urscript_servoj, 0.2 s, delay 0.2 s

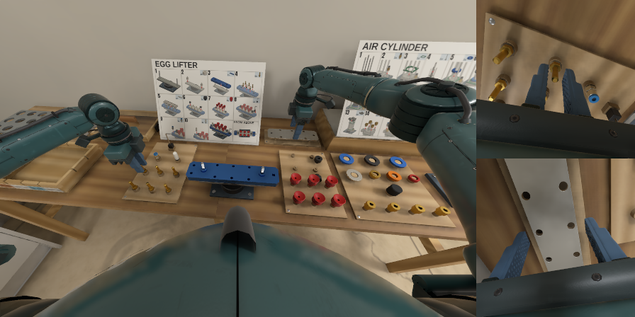R joints 90 22 -105 45 100 -80 -62, 625 -233 42, 0 0 -100, -100 10 0, 72. L joints 62 63 -64 105 78 -93 -48, 437 321 43, 0 0 -100, 100 4 0, 20. Torso joints 317. Base. Head 0 49. Camera 108 0 454, 66 0 -75, 0 -100 0
servoj([1.5725, 0.3844, -1.8268, 0.7923, 1.7513, -1.3931, -1.0800]) # right
rq_move(88) # right
servoj([1.0785, 1.0962, -1.1237, 1.8393, 1.3615, -1.6295, -0.8398]) # left
rq_move(210) # left
set_torso([0.317])
set_base([0.000, 0.000, 0.0000])
set_head([-0.0022, 0.8502])

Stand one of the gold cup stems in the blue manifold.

servoj([1.0673, 1.0960, -1.1277, 1.8364, 1.3525, -1.6153, -0.8423]) # left
